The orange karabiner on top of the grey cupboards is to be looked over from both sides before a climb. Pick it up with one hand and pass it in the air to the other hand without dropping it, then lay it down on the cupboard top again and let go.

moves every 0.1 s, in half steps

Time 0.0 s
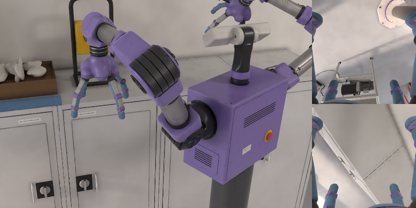C527 R587642733467582548582500557195t500390679i609500679m500609679r391500679 L457663565500600500572500570195t500610679i610500679m500390679r390500679

Ri498500500m500498500r502500500
Ri492500502m500492502r508500502
Ri487500504m500484505r513500504
Ri487500503m500484504r513500503
Ri490500502m500484503r510500502
Ri493500501m500484503r507500501
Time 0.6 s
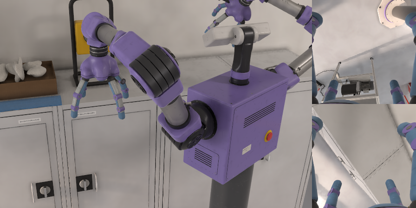C527 R587642733467582548582500557181t500390679i594500683m500591684r406500683 L457663565500600500572500570195t500610679i610500679m500390679r390500679

Ri493500500m500484502r507500500
Ri494500500m500484501r506500500
Ri495500500m500484501r505500500
Rt500499500i495500500m500484500r505500500
Rt500498500i495500500m500484499r505500500
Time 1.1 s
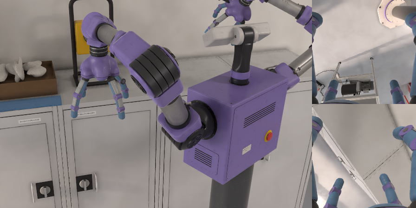C527 R587642733467582548582500557157t500390679i586500683m500566686r414500683 L457663565500600500572500570195t500610679i610500679m500390679r390500679

Ri495500499m500484498r505500499
Rt500498500i496500499m500484498r504500499
Rt500498499i496500499m500485497r504500499 Lt500499500i499500500m500501500r501500500
R493508509498500504500t500498499i495500499m500485496r505500499 L498502504504502498500t500488500i488500500m500512500r512500500
R482518524493500511500i495500499m500485496r505500499 L493506507510504497500i488500500m500512500r512500500
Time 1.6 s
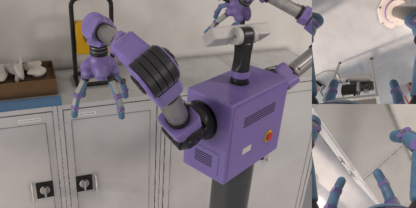C527 R587643734466581547582501557136t500387678i578500681m500542682r422500681 L456664566500600501572499569192t500606679i606500679m500394679r394500679

R470532541486500517500t500498500i495500499m500485495r505500499 L490510517517508494500t500490500i489500500m500511500r511500500
R459542552484500523500t500498500i495500499m500486495r505500499 L490514523523512492500t500494500i489500500m500511500r511500500
R454548560482500524500i496500499m500486494r504500499 L487516529527512492500t500495500i489500500m500511500r511500500
R448552561481502526500i496500498m500486493r504500498 L487518533527512492500t500495500i489500500m500511500r511500500
R452550558482504524500m500487493 L487516533525512492500t500493500i489500500m500511500r511500500
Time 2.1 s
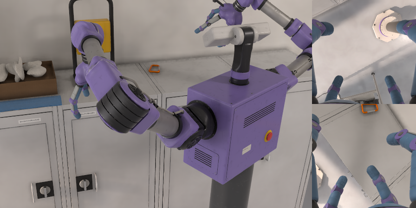C527 R575654747449579535579527554116t500384678i571500680m500520674r429500680 L454667573509597521578480560159t500592679i587500679m500413679r413500679

R457542552484504521500m500487492 L491514533523512494500t500492500i489500500m500511500r511500500
R459538546486504519500m500488492 L491512529521510494500t500492500i489500500m500511500r511500500
R458536544486504517500m500488491 L491512531521510494500t500491500i489500500m500511500r511500500
R451540552484504517500m500489490 L490514541521510494500t500491500i488500500m500512500r512500500
R447544553482506518500m500489490 L490516547523512492500t500491500i488500500m500512500r512500500
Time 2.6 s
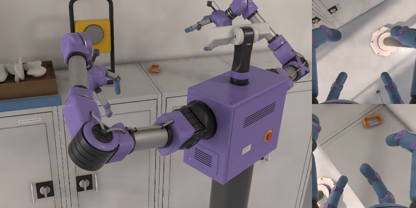C527 R563664761436572525574549546097t500384678i569500679m500501660r431500679 L451671583518590539581464546128t500578679i570500679m500430679r430500679

R455540548484506517500m500490490 L492514541521510494500t500491500i488500500m500512500r512500500
R460532538489504513500m500490489 L490512537519508494500t500490500i488500500m500512500r512500500
R465526535491504511500m500491489 L493510535516506496500t500489500i488500500m500512500r512500500
R465526535489506511500m500491489 L494510540516508496500t500488500i487500500m500513500r513500500
R458530538487506511500m500492488 L492510545519508494500t500488500i487500500m500513500r513500500
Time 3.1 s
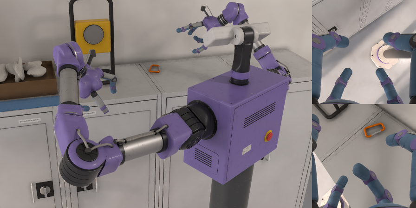C527 R552673772427566519568564536082t500384678i569500679m500486644r431500679 L450674594527581552582452532093t500562679i551500679m500449679r449500679

R456532540487506511500m500492488 L493510552519508494500t500487500i487500500m500513500r513500500
R454532542487506509500m500493488 L493510558519508494500t500487500i487500500m500513500r513500500
R454532544487506509500m500494488 L490510565519510492500t500487500i487500500m500513500r513500500
R452534544485506511500m500494488 L486510583523510492500t500487499i494500499m500506499r506500499
R447538547485508509500m500496490 L482516603527510490500t500487499i494500499m500506499r506500499
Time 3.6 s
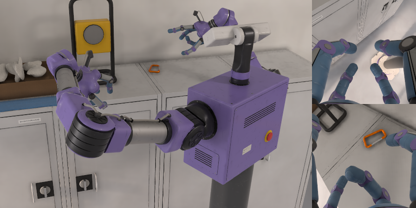C527 R540682783422561514562575523071t500384678i569500679m500475625r431500679 L450676605537570560580443517054t500541679i533500679m500467679r467500679

R443538549485508509500m500498492 L479518613529508491500t500498499i496500499m500504499r504500499
R441538547485508509500m500500494 L481520615529508489500t500494497i485500495m500515495r515500495
R439540550483510506500m500501495 L483522617529508489500t500496500i499500500m500501500r501500500
R435542552482512504500m500501495 L485520617529508491500t500498501
R437540548484512504500m500501497 L490518606525506492500t500499502
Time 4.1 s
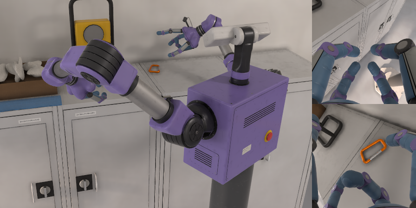C527 R524693796419558510558581506070t500384678i569500679m500474614r431500679 L448679630549553569575434498039t500532678i527500678m500473678r473500678

R446536543486510503500 L494514584519506494500t500498499i496500498m500504498r504500498
R457526532490508501500 L499506558513504493500t500489495i484500492m500516492r516500492
R466520523492508501500 L500504546513506495500t500499500i499500500m500501500r501500500
R479512514 L502504538t500496499i497500499m500503499r503500499
R493504507500504500500 Lt500504503i511500505m500489505r489500505
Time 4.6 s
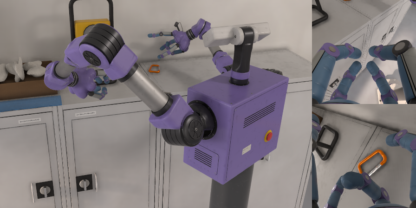C527 R512700804418557508557582494071t500384678i569500679m500474613r431500679 L447680641550546574572431494029t500527677i522500676m500478676r478500676

R500500502
hold
L500506538
hold
L498508538
L494510538506512501500
L491514535506510501500
L483518535506506503500
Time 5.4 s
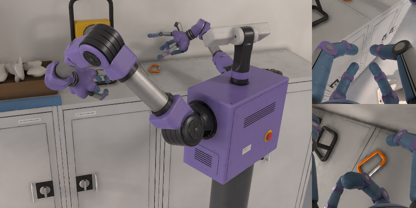C527 R512700804418557509557582494071t500384678i569500679m500474613r431500679 L447680641550545574572431494040t500530679i530500679m500470679r470500679

L475524534506502503500
L471526527504500502500
L470524519504500504500
L471522511504498504500
L471520505506494505500
